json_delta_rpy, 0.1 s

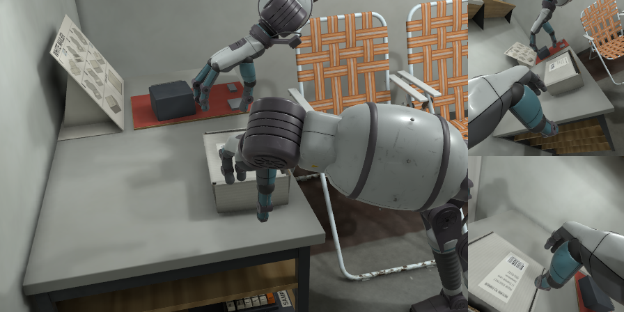R 752 -84 971, 22 0 -98, 98 3 22, 77, tips 21 9 153, 30 106 155, 6 107 154. L 781 257 942, 2 -17 -99, -17 97 -17, 90, tips 22 -3 153, 30 -113 155, 5 -113 154. Base. Camera 956 1006 1470, -17 -85 -50, -97 23 -6

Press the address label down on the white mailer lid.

{"right": {"position": {"x": -18.2, "y": -15.9, "z": 6.0}, "rotation": {"roll": -0.3, "pitch": 0.1, "yaw": 2.3}}, "left": {"grip": 0.75}}
